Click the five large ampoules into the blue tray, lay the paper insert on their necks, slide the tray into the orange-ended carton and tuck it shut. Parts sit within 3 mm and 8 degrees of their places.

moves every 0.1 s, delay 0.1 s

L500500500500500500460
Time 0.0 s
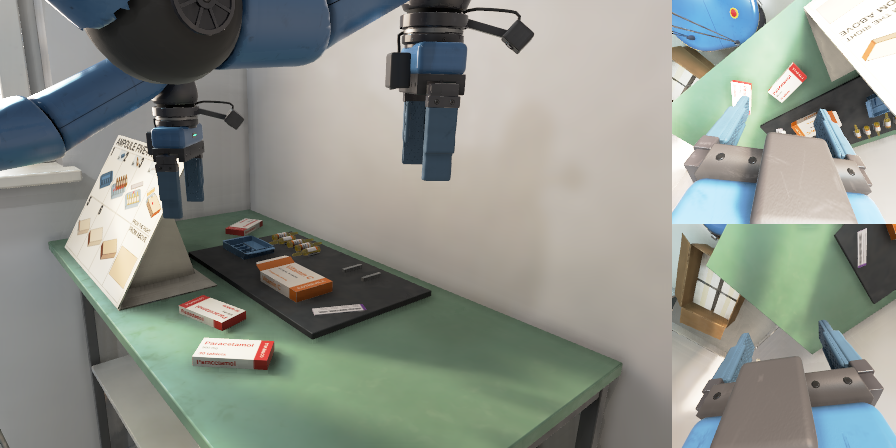C516 R528531389500600500493500600094e475495334 L443558447502600502506498600094e396525385

L498495504503502501460
L496487510507506502460
L493476520514511504461
L488463532521517508500
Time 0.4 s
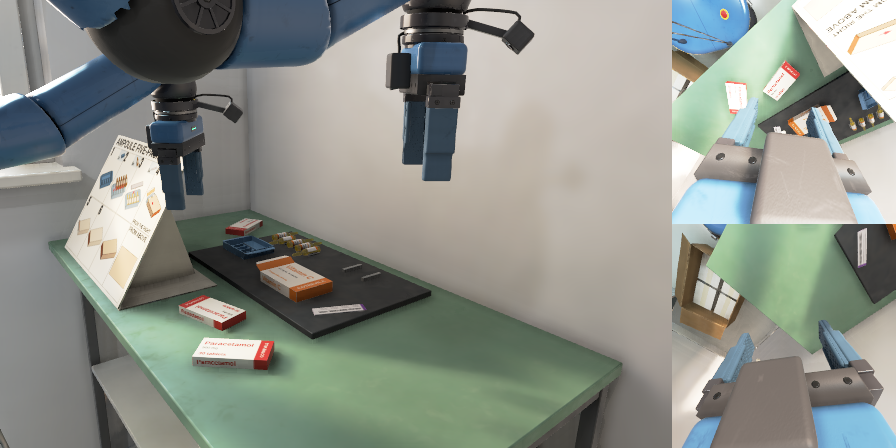C516 R528531389500600500493500600094e475495334 L443554451503600510513490599064e397525385

L481460538519521513500
L474465539513521518500
L464478540503519523500
L454491539491517528500
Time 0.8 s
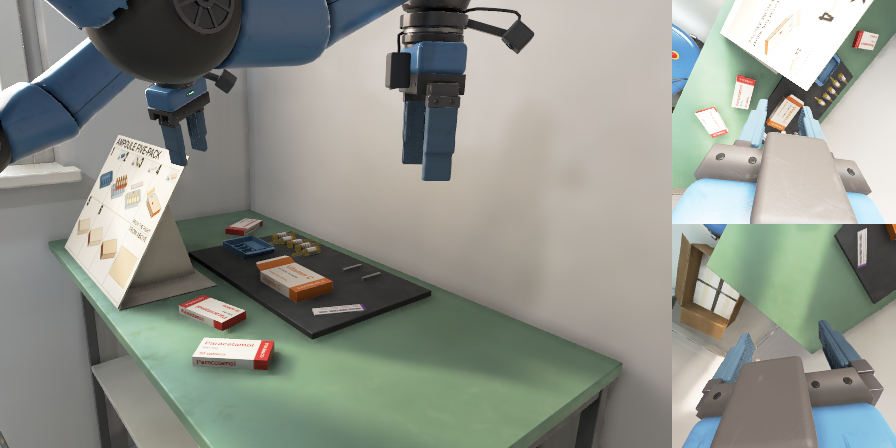C516 R528531389500600500493500600094e475495334 L438538472495592539549468581046e402525393

L449498538482515530500
L447499538478514530500
L447499537476513529500
L448498535475512527500
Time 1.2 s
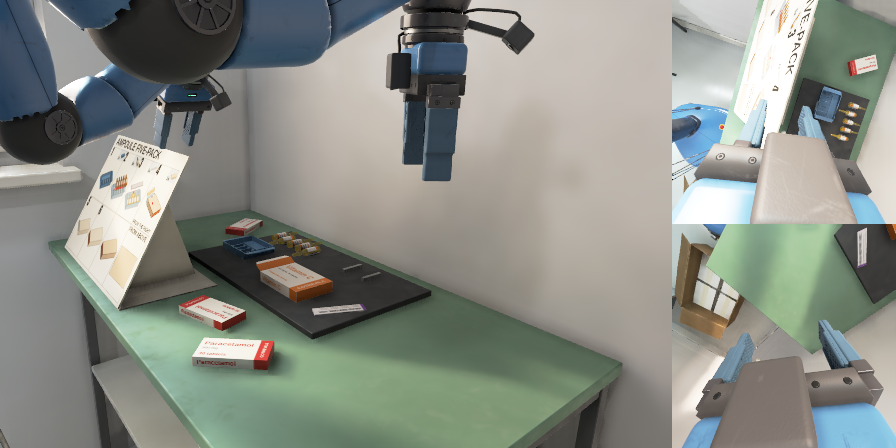C516 R528531389500600500493500600094e475495334 L424537494461586533571505570046e410522408

L455497529478510522500
L467498522482507517500
L480499513489504511500
L492499505
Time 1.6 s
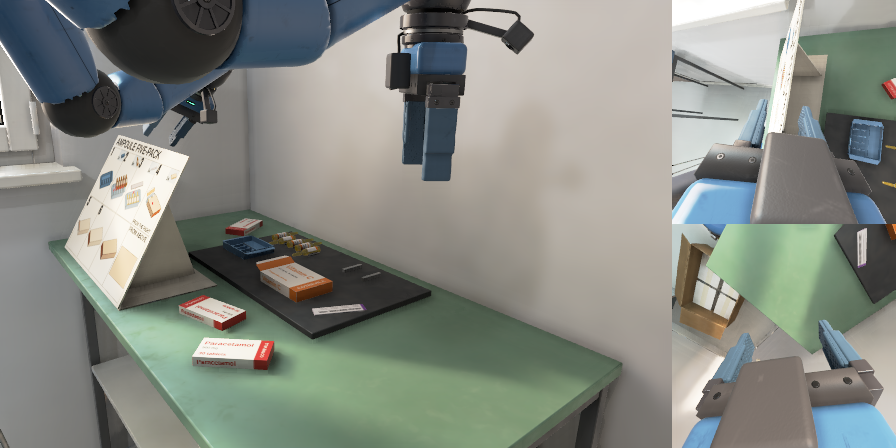C516 R528531389500600500493500600094e475495334 L412536511434571525570545556046e416515425

L498500501499500501500
R500499499
hold
hold
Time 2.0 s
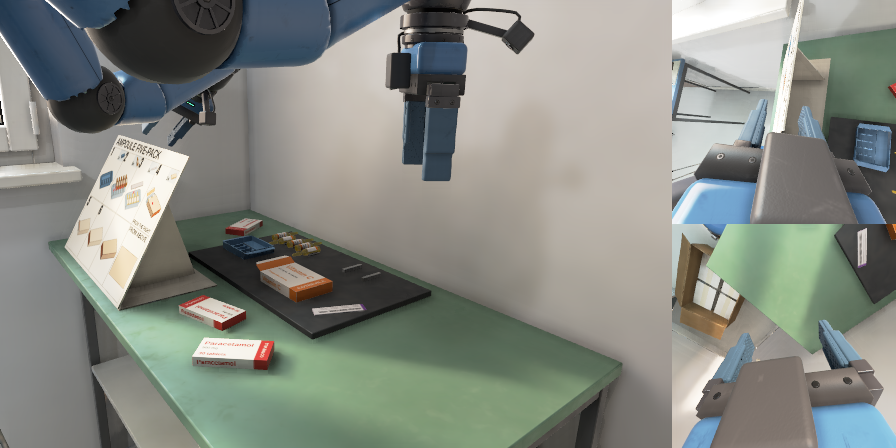C516 R528531389500600500493500600094e475495334 L411536512432569525569548555046e417514427

hold
L498503500
L495506500
L490510500
L486514501
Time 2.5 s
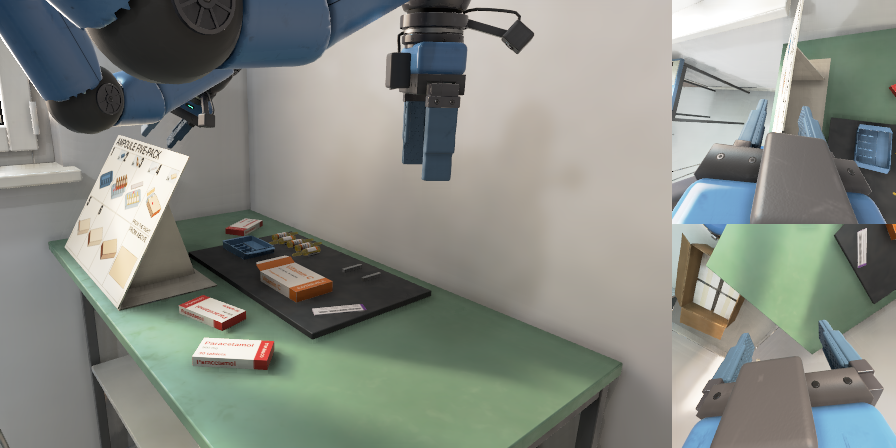C516 R528531389500600500493500600094e475495334 L410538512432569525569548555046e417514427

L484516501
L485515502
L488511501
L493507500
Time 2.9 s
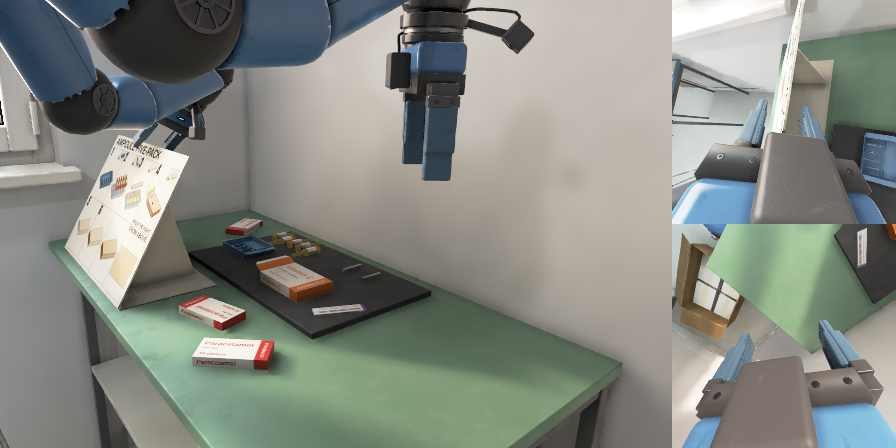C516 R528531389500600500493500600094e475495334 L404544515432569524569548555046e414514427

L497503500
hold
hold
hold
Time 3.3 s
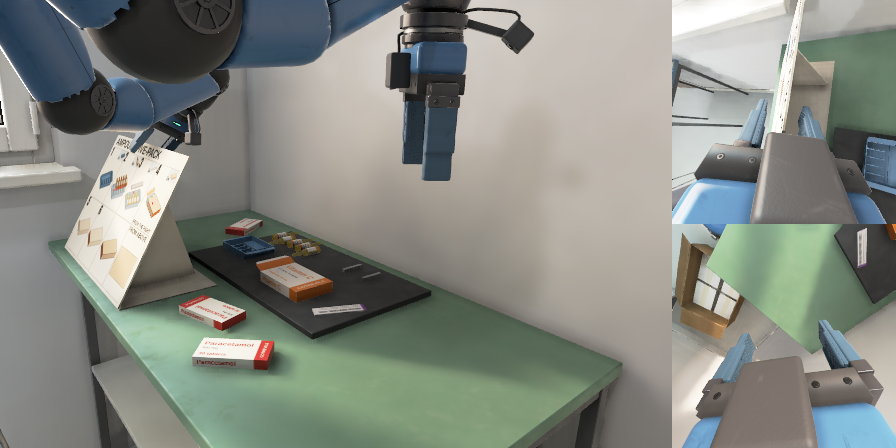C516 R528531389500600500493500600094e475495334 L403546516432569525569548555046e414514427

L500500500500501500460
L500500500500501500460
L500500499500500500460
hold
L500499500500500500460
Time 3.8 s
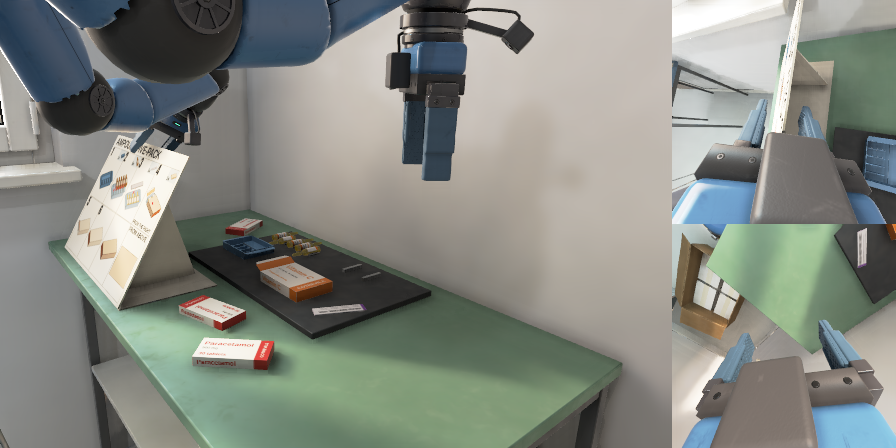C516 R528531389500600500493500600094e475495334 L403546516432569525569548554042e414515427

L500499500500500500472
hold
hold
hold
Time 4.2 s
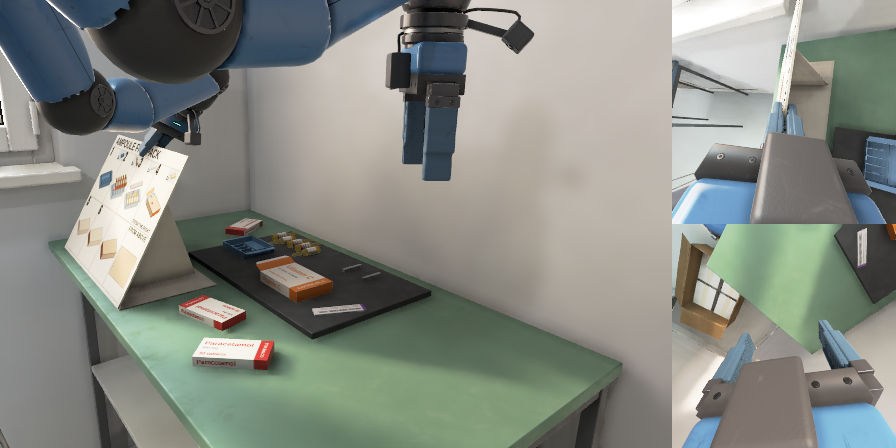C516 R528531389500600500493500600094e475495334 L403546516432569525569548555007e414514427

hold
hold
L498498497
L496496494
L493493489
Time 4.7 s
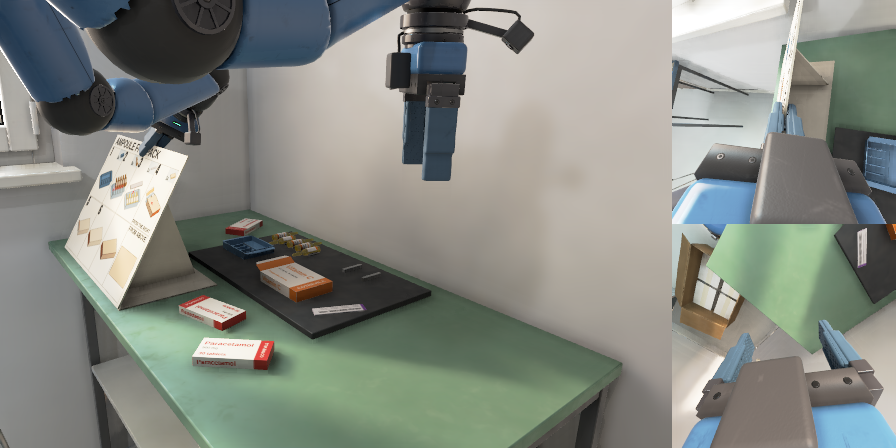C516 R528531389500600500493500600094e475495334 L402546516432569525569548555007e413515427

L491490485
L491484485
L493478488
L496474493500501501500
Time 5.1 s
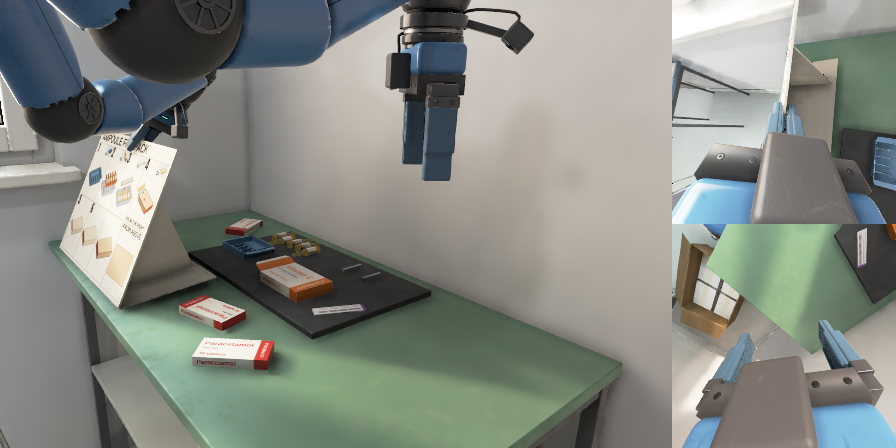C516 R528531389500600500493500600094e475495334 L397542512433570525570547554007e411517423

L499474498500504501500
L500480501500509500500
L500489502500514500500
L500495503500516501500
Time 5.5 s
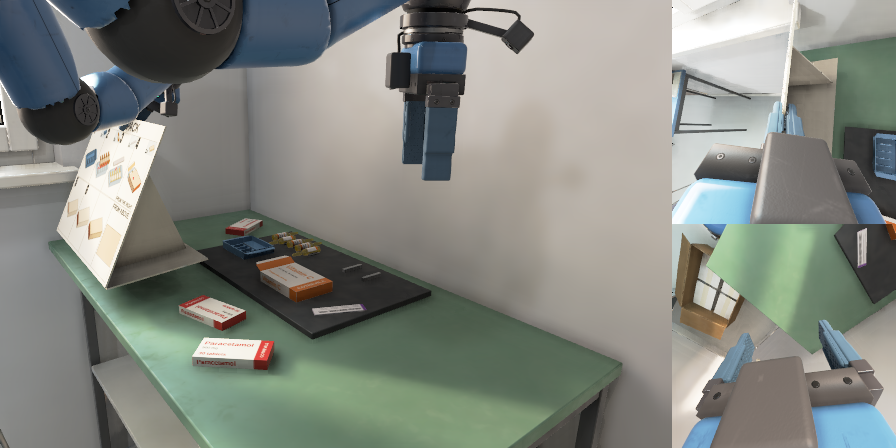C516 R528531389500600500493500600094e475495334 L396532511436570530574547549007e410517422

L499498503500517501500
L498498503500518500500
L497498504499519500500
L496499506499519501500
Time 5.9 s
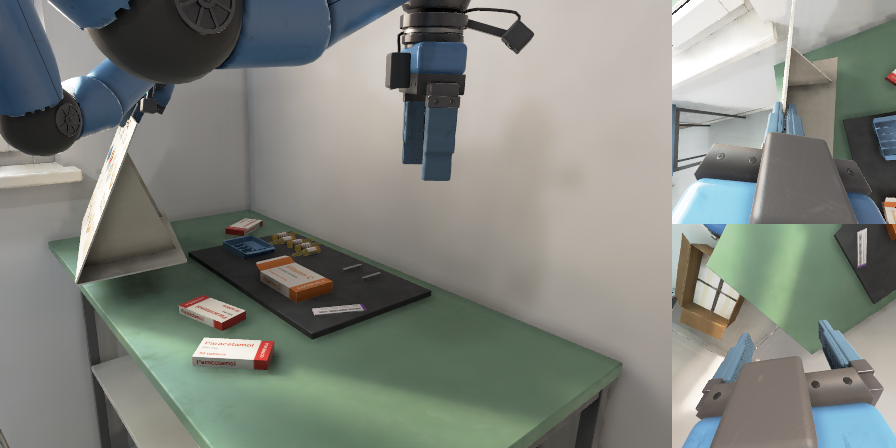C516 R528531389500600500493500600094e475495334 L396531512446570547584546528007e406520414

L494499506500518501500
L493499507500518500500
L492499507500518500500
L491498508500518501500
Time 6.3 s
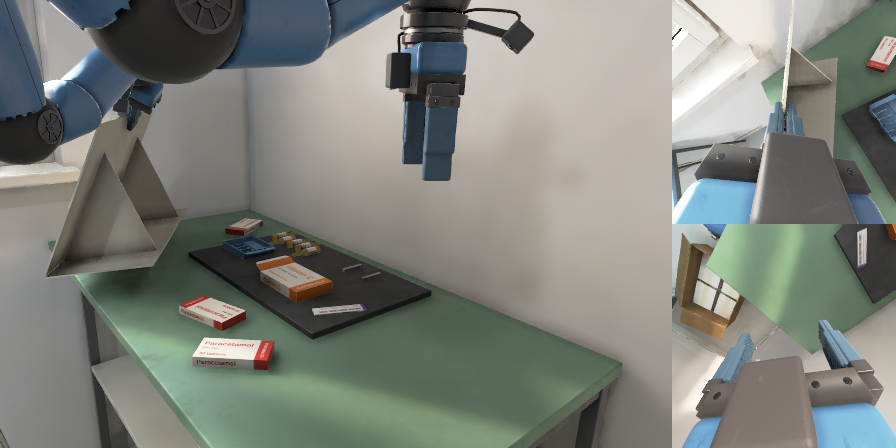C516 R528531389500600500493500600094e475495334 L395531516462570560588547502007e403522409

L489499508500518501500
L487499510500518500500
L485499511499518500500
L482498512499518501500
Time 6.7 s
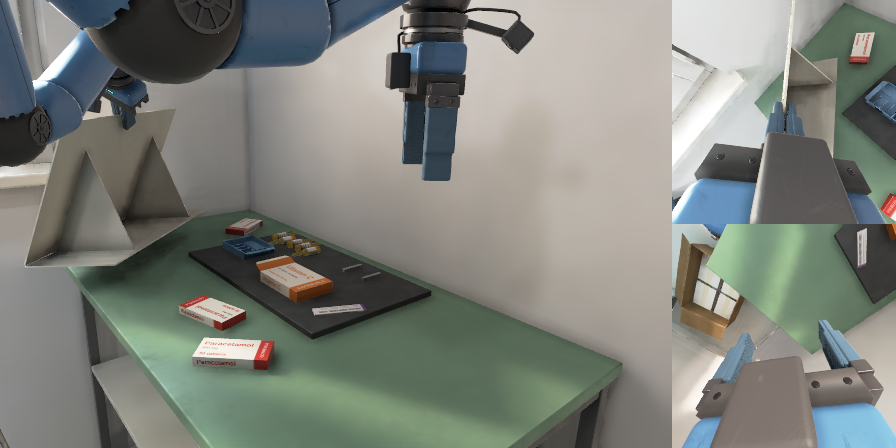C516 R528531389500600500493500600094e475495334 L392531522481570569586546477007e399522408

L479499513500518501500
L477499514500518501500
L476499514500518501500
L473499515500518501500
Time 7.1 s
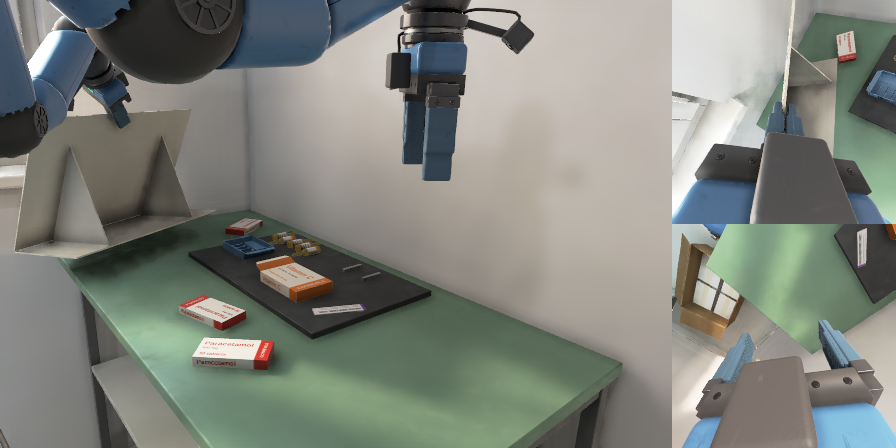C516 R528531389500600500493500600094e475495334 L386531531501570571575547453007e395520416

L471501516500517501500
L472504515500514501500
L476508513500511501500
L484513508500507501500
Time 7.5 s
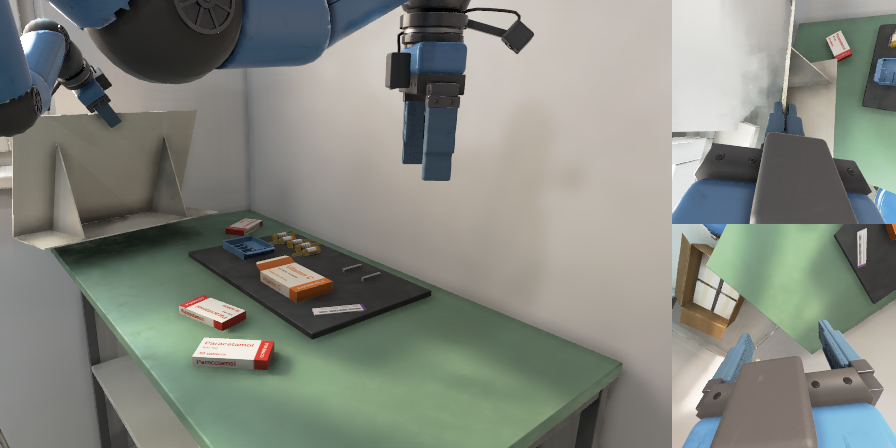C516 R528531389500600500493500600094e475495334 L377532542520569569561547436007e387515428

L493517503500503501500
L501518498500501500500
L507515495
L510512493
